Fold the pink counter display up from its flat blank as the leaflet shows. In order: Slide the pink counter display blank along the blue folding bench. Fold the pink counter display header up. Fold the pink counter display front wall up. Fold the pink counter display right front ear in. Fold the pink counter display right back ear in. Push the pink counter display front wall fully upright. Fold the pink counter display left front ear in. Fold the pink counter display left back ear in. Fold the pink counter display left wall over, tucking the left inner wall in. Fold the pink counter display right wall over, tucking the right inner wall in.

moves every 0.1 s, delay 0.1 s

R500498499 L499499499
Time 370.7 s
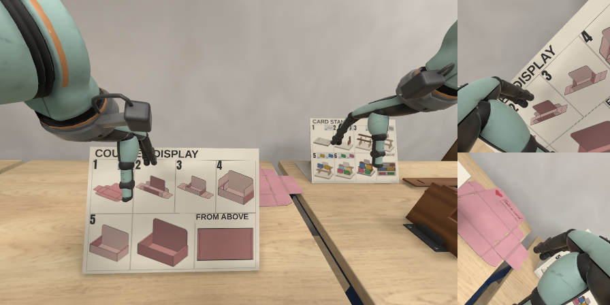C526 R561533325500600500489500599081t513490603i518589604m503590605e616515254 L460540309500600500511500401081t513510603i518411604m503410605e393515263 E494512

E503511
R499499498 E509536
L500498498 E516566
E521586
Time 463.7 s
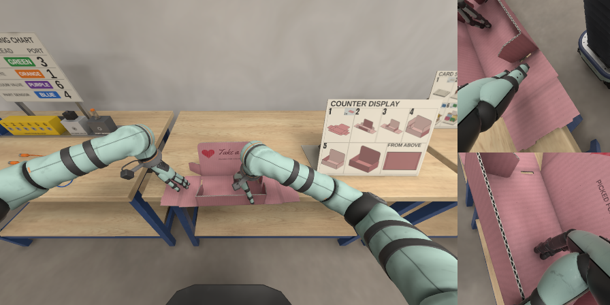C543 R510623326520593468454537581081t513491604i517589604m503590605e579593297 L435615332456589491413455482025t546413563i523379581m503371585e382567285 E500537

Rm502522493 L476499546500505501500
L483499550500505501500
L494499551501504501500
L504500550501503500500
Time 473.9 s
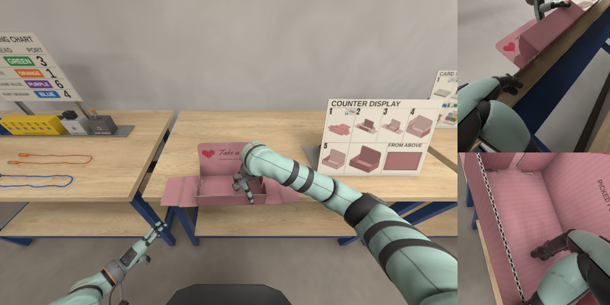C544 R510623326519593468453537580081t514490603i517581607m503588603e579593297 L436651295534577554459564436081t515531590i518390590m503389591e372590213 E500537

Rt499499499i500505498m501502501 L501500536t498500499
Rt499498500i500504499 L502499538
Rt499499500 L502497530e502509520
Rt499500500i501505498m501504501 L501491516
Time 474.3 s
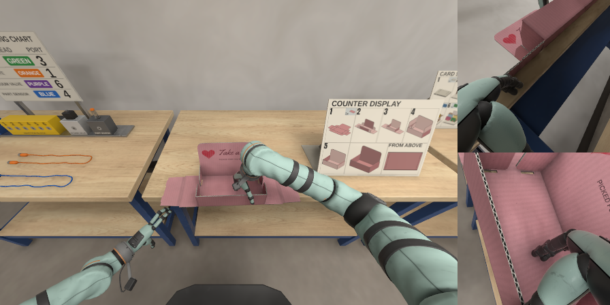C544 R510623326519593468453537580081t513485602i517583606m503587603e580593296 L436651309535577554459564436081t513531589i518390590m503389591e373595221 E500537

L499483505
L499476501498502501500
Rt499500500 L499471501497504502500
L500470502497507503500
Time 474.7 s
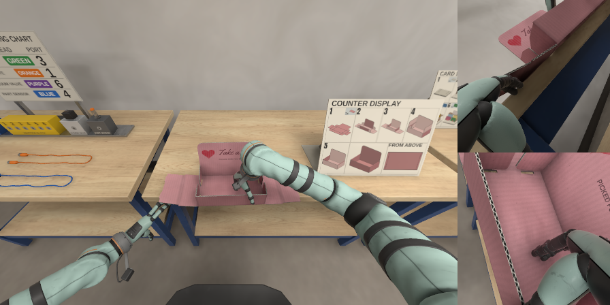C544 R510623326519593468454537580081t513486602i517583606m503587603e580593296 L435641311535579551456562435081t513531589i518390590m504389591e371591220 E500537

L503470504497510503500
L506470507496512502500
L508471508496513503500m500500499
L510473509496515504500
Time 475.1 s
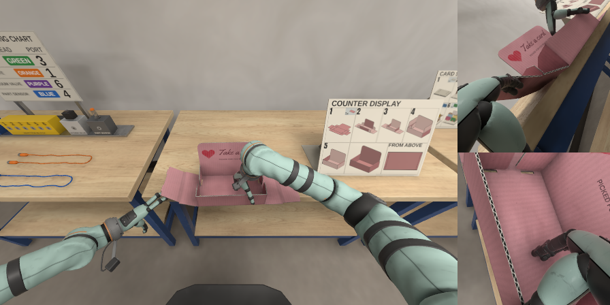C544 R510623326519593468454537580081t513486601i517583606m503587603e580593296 L437630312539582542444557440081t513531589i518391590m503389591e365577230 E500537

Ri500506498 L512474511496515504500i500499499
L513475512496514505500
L515478513496514505500i500498498
L517481514496513505500
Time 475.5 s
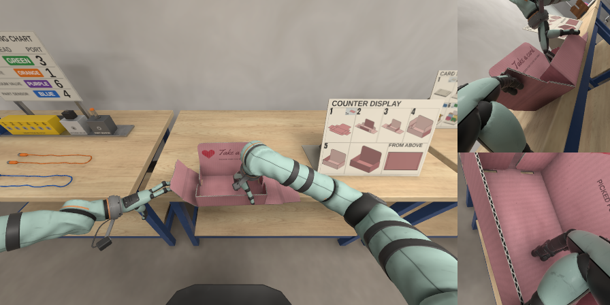C544 R510623326519593468454537580081t514486601i517583606m503587603e580593296 L442619317540587527427549452081t513531589i518391591m503390590e365551254 E500537

L519483515495512506500i500497498
L519486515496511507500
L518488514497510507500
L511492509498507505500
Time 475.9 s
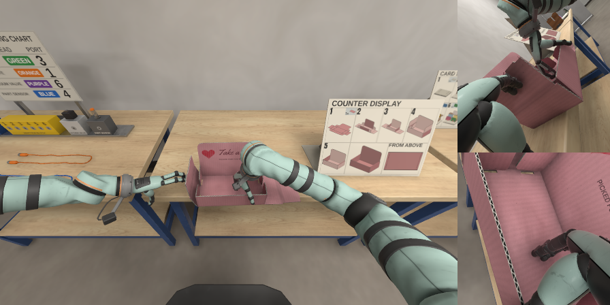C544 R510623326519593468453537580081t514486601i517583606m503587603e580593296 L449614322537591517417540462081t513531589i518389589m503390590e370542265 E500537

L504496504i500499499
hold
hold
hold
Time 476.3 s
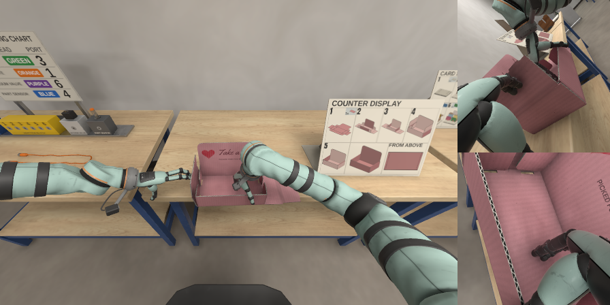C544 R510623326519593468453537580081t514486601i517583606m503587603e580593296 L450613324534593514414537465081t513531589i518389589m503390590e373538271 E500537

L502499500
L503499499
L503498499i501500500
Li501500500
hold
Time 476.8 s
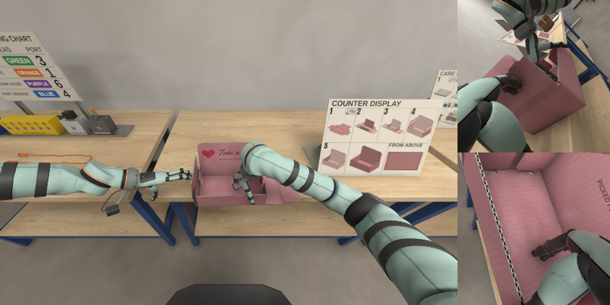C544 R510623326519593468453537580081t514486601i517583606m503587603e580593296 L451613323534593515414537465081t513531589i517390589m503390590e373538271 E500537

hold
L507496501499501502500t500496505i501505505m500505505
L513494503499503503500t500490509i500511509m500510509
L513493505499504503500t500489509i500512509m500511509
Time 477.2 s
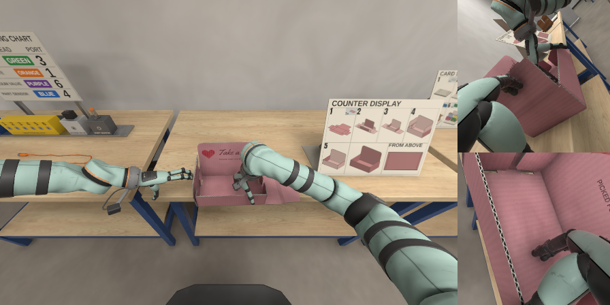C544 R510623326519593468453537580081t514486601i517583606m503587603e580593296 L453612324533593513413536465081t513529591i518392592m503392593e374537272 E500537

L511494505498504504500t500491506i500514509m500512508
L510494504498504504500i501506504m500506504
L510495504499504504500t500496501i501505503m500505503
L510496504499504504500t500496502m500503502
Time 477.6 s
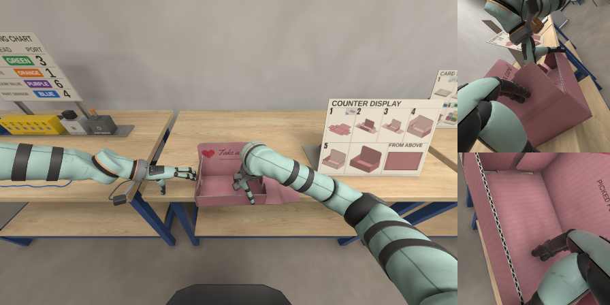C544 R510623326519593468453537580081t514486601i517583606m503587603e580593296 L457609325529595509409530471081t513518599i517407602m503404602e381530279 E500537

L510496504499504504500i501502501m500503501
L511497504499504504500t500492503i500509503m500508502
L511498504499504504500t501477505i500517504m500512502
L510498504499504504500t500503499i500494498m500499500
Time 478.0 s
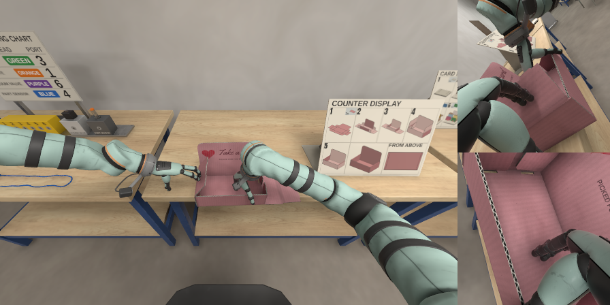C544 R510623326519593468453537580081t514486601i517583606m503587603e580593296 L461608327524597506406525476081t513509603i517417605m504412604e387525284 E500537

L509499504499503505500t500505498i501489496
Li501482494m500491499
L504500501500501501500i501486495m500494499
Li501491496m500495499
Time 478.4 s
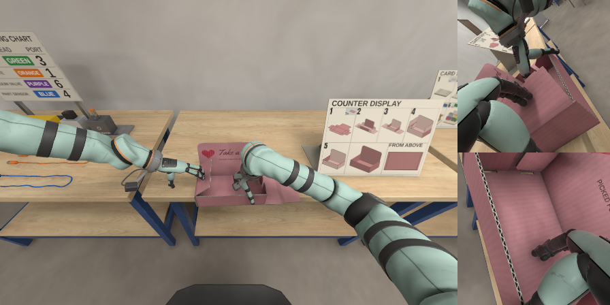C544 R510623326519593468453537580081t514486601i517583606m503587603e579593296 L463608328520598504405521479081t513513601i518404601m503408604e391523287 E500537

Li500497499
Lt500500501i500509504m500500501
L505500501500501502500t500495503i499515505m500507502
L508500502499503504500t500490503i500518504m500511501
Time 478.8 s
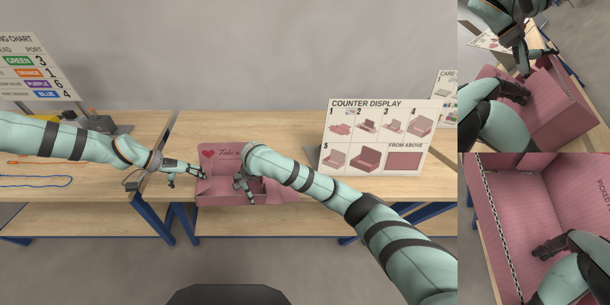C544 R510623326519593468453537580081t514486601i517583606m503587603e580593296 L463608328520598505404521479081t513514601i518406602m503408604e391523287 E500537

L510501503499503505500t500488503i500511502m500511501
L509502503499503505500t500490501i500507500m500512500
L509503503499503505500t500496500i500505500m500506500
L508503503499503505500t500497500m500504500
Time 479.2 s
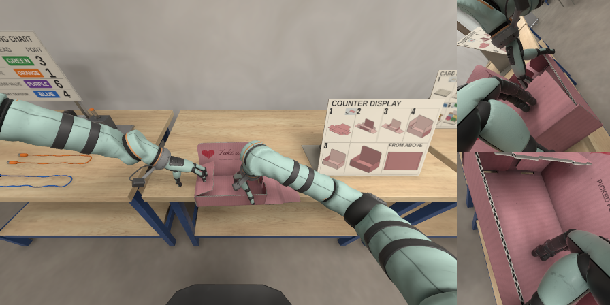C544 R510623326519593468453537580081t514486601i517583606m503587603e579593296 L467609329513599502402513484066t513501605i518422605m503423605e399519291 E500537

L508504503499503505500i500503500m500501500
L508504503500503505500t500492501i500506501m500503500
L507504503500503505500t500483500i499510500m500506500
L506505502500503505500t500498499i500498500m500499500
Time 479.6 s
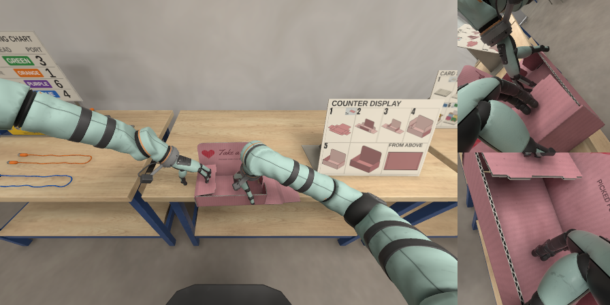C544 R510623326519593468453537580081t514486601i517583606m503587603e579593296 L470611330506600501401506488054t513494605i518428605m503426605e406517295 E500537

L506506502500503505500t500503499
L505505503499503505500i500493500
L503503502i500494500m500497501
Li500499500
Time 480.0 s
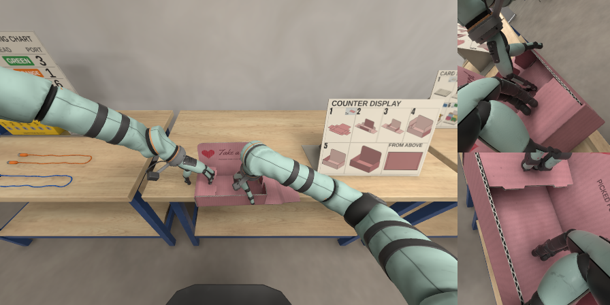C544 R510623326519593468453537580081t514486601i517584606m503587603e579593296 L471612331501600500400500492058t513496604i518424605m503426604e411516297 E500537

Lm500496501
Li500502500
L500502500t500496500i500503500m500502501
L501506500t500494500i500506500m500505500
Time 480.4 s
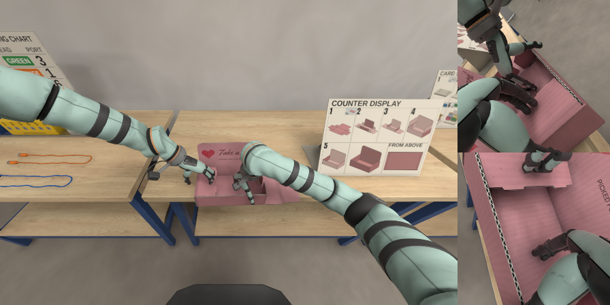C544 R510623326519593468453537580081t514486601i517584606m503587603e579593296 L471613331500600500400500492059t513496604i518424605m503425605e412516297 E500537

L501510501t500494500
L500512501500501501500t500494500i500505500m500505500
L499512501t500495500i500505500m500505500
L500512501500501500500t500495500i500505500m500505500
